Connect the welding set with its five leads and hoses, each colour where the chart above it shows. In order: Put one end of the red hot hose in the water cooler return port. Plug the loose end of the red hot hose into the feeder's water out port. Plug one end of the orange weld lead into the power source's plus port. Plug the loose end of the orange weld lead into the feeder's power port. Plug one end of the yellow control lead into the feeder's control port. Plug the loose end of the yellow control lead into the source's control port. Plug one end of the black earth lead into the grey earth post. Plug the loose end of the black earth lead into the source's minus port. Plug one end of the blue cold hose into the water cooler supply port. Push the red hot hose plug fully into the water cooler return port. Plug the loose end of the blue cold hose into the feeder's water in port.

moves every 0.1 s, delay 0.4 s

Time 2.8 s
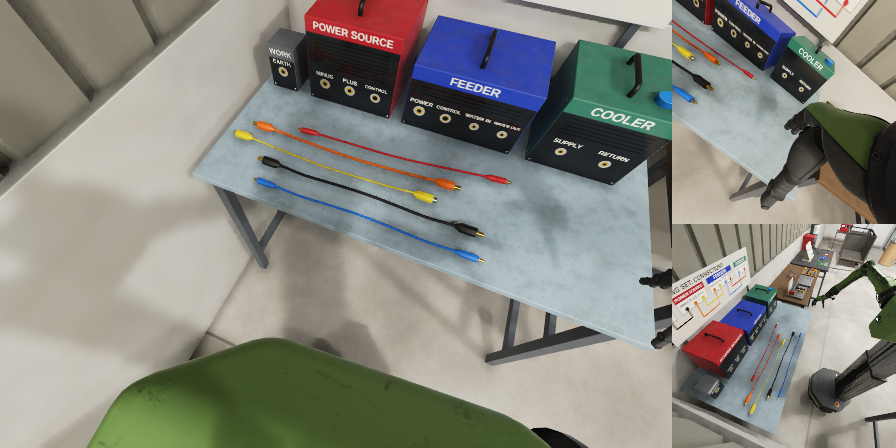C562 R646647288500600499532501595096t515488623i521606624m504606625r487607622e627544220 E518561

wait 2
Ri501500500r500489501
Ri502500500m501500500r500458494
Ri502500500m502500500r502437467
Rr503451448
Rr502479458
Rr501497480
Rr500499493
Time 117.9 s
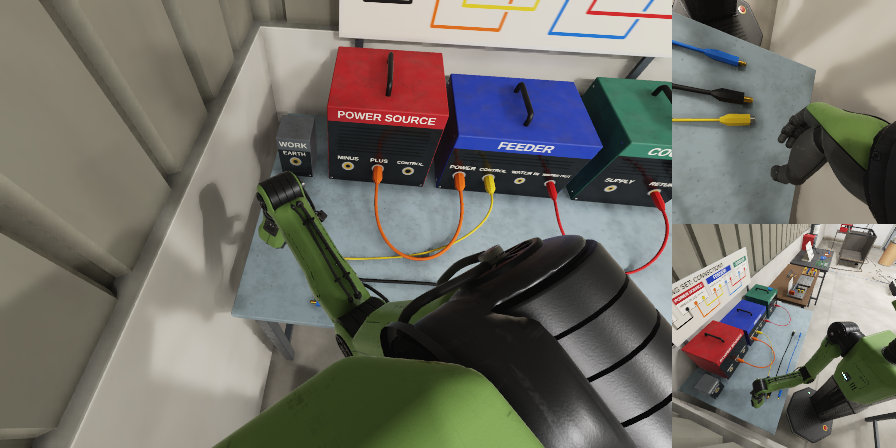C559 R472670353517573566444562445037t515521624i523573625m506573626r490540566e514630280 E467558

hold
hold
R499501501500504501500
R501501499500508503500
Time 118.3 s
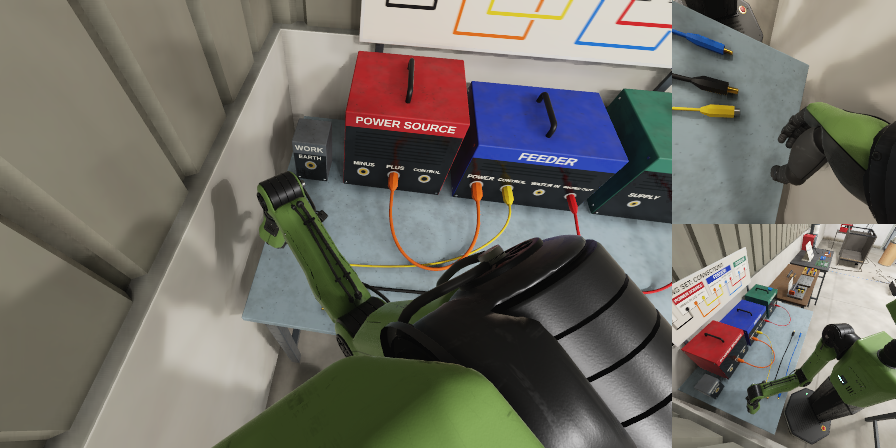C558 R472670353517573566444563446037t515521624i523573625m506573626r490540566e514631281 E467558

R503501498500513504500
R503502498500516505500
R502502499500518506500
R502502499500518506500
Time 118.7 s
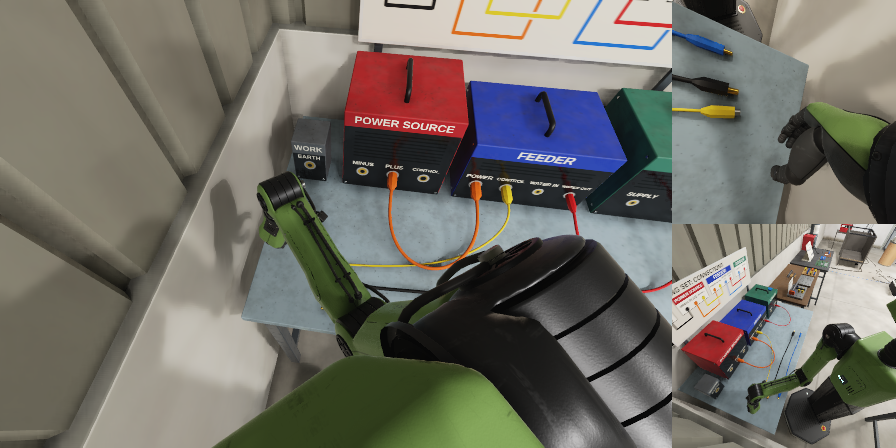C558 R472670353518573566442562447037t515521624i523573625m506573626r490540566e514631281 E467558

R502502499500518507500
R502502499500518507500
R503502499500517507500
R503502499500517507500
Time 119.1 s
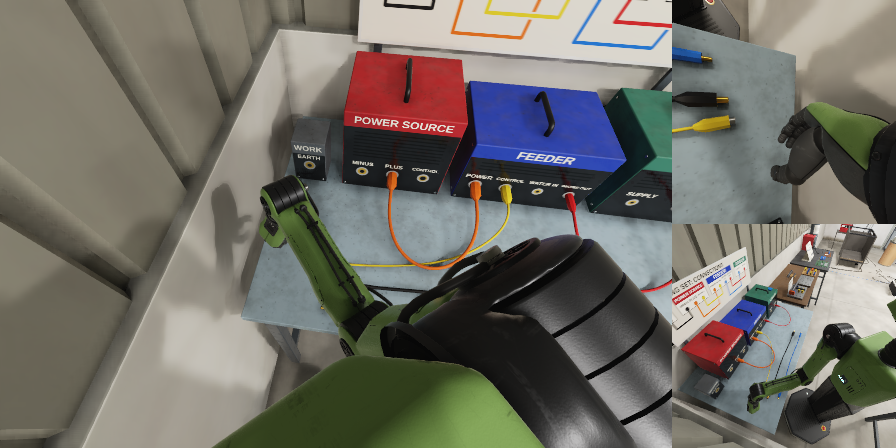C558 R473671353527575561428557461037t515521624i523573625m506573626r490540566e515631280 E467558

R503502499499517507500
R502502500499517508500
R503503499500517508500
R504503499500517508500
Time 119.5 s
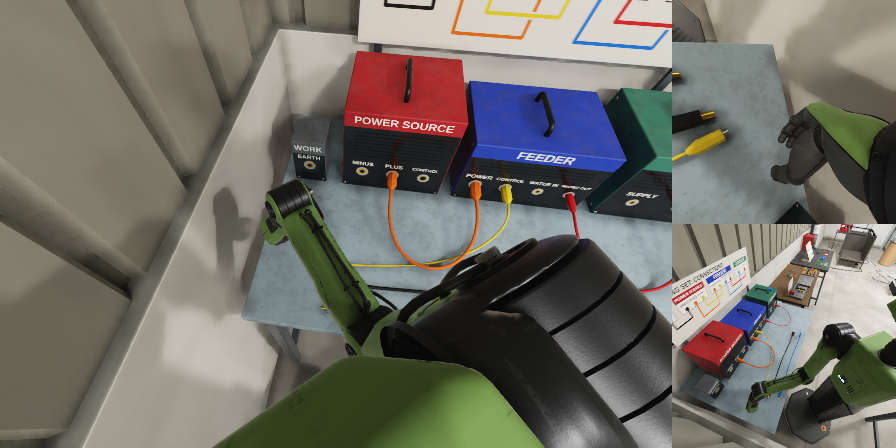C558 R474672352534578552415549482037t515521624i523573625m506573626r490540566e517632278 E467558

R504502499499517508500
R503502499499517509500
R503502499499517509500
R504502499499517509500
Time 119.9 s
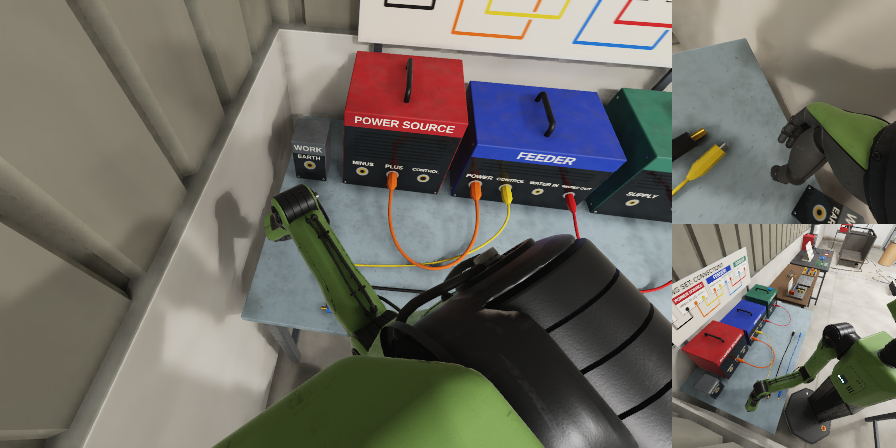C558 R475673352538582542408539505037t515521624i523573625m506573626r490540566e520633276 E467558

R504502499500516509500
R504502499500516509500
R504502499499516510500
R505503499499516510500m500499499
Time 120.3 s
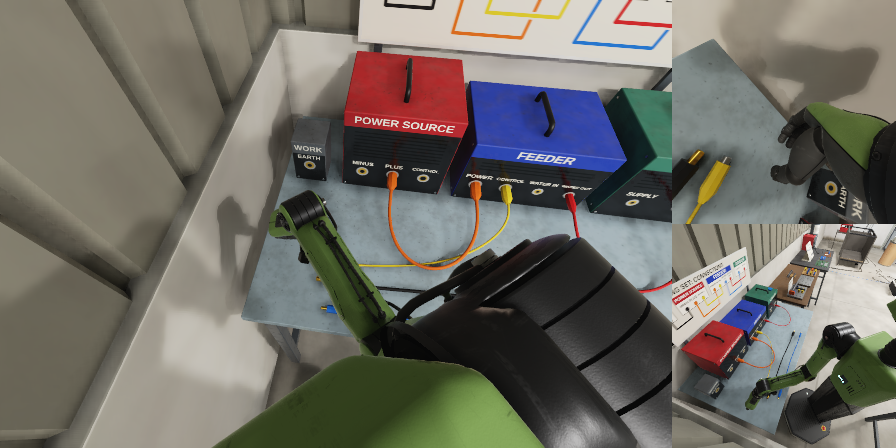C558 R476674351536588531408528529037t515521624i523573625m506573626r490540566e524634274 E467558

R505503499499516510500
R505502499499516511500
R505502498499515511500
R505503498499515511500
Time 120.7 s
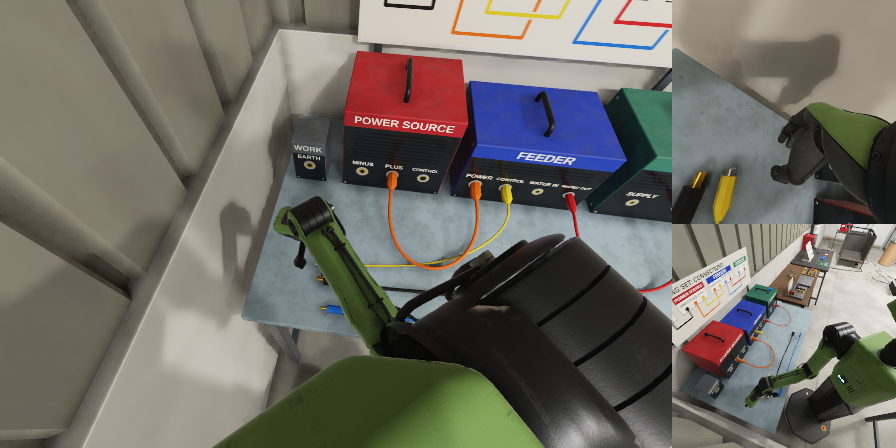C558 R477674351530593522415516550037t515521624i523573625m506573626r490540566e528635272 E467558

R505503498499515511500
R505502499499515512500
R505502499498515512500
R505503498498514512500
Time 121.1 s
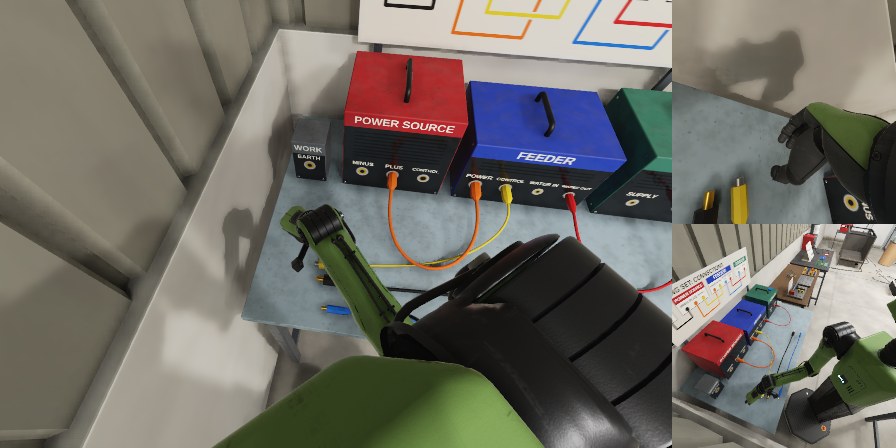C558 R479675351519597515427504569037t515521624i523573625m506572625r490540566e533635269 E467558

R506503498498514512500
R506503498498514513500
R506503498498514513500
R506503498498513513500
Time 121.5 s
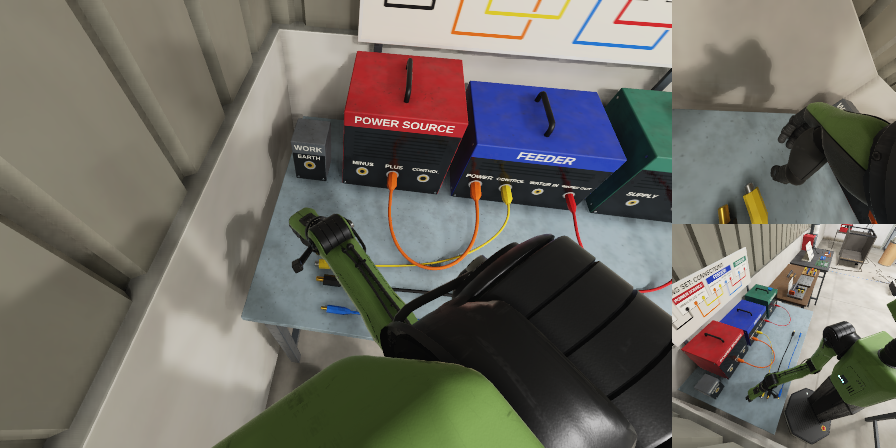C558 R481676350505599510445495583037t515521624i523573625m506572625r490540566e538635266 E467558

R505503499498513513500
R505503498497513514500
R506504498497513514500
R507504497497512514500
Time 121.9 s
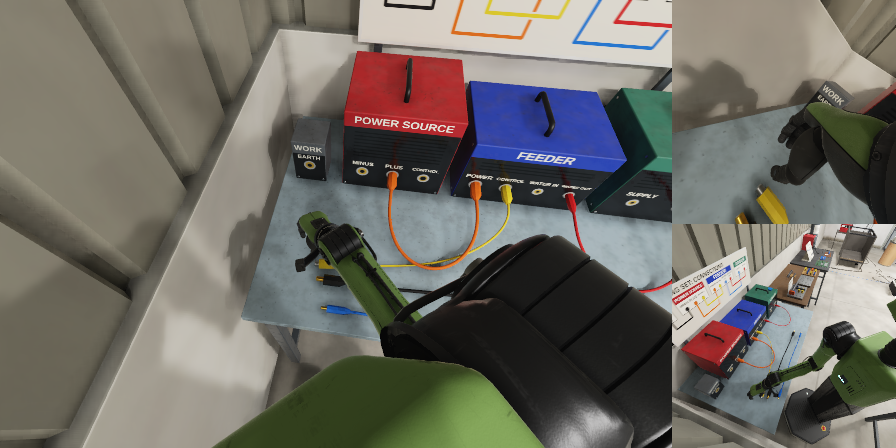C558 R483677349487599507465489593037t515521624i523573625m506572625r490540566e543635263 E467558

R511506495497512513500
R516509492496510511500
R519510490497506506500
R519509490498503501500
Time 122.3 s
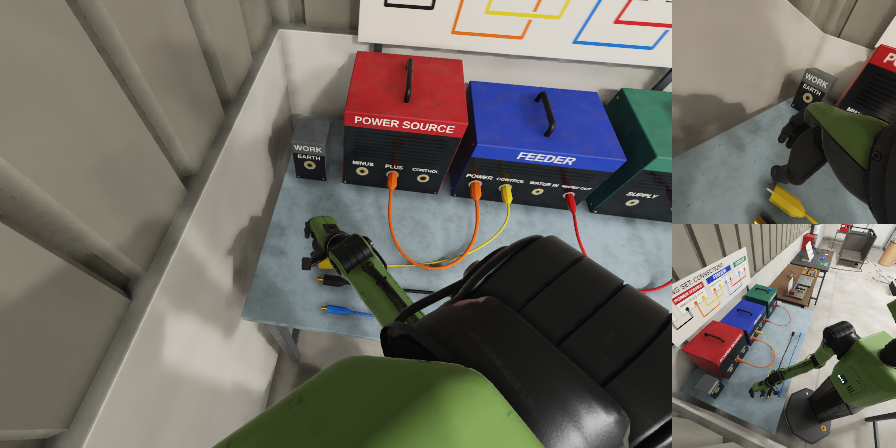C558 R485679349469595508486488598037t515521624i523573625m506572625r490540566e548634260 E467558

R512505494
R504502498
hold
hold
